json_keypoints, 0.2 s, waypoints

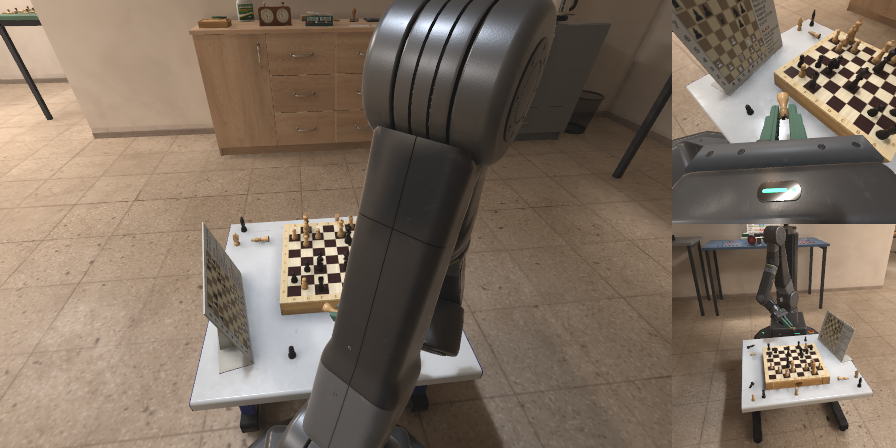R 336 -4 522, 54 64 -55, 80 -59 10, 12. Base. Camera -83 0 1075, 79 1 -61, 1 -100 0
{"arm": {"points": [271.3, -80.8, 588.3, 322.8, 5.2, 520.5, 348.8, -14.0, 523.7]}, "base": [0.0, 0.0, 0.000]}

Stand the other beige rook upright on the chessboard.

{"arm": {"points": [311.2, -66.0, 610.9, 364.2, 7.8, 531.2, 387.5, -6.3, 538.6]}, "base": [-0.1, -0.1, 0.000]}
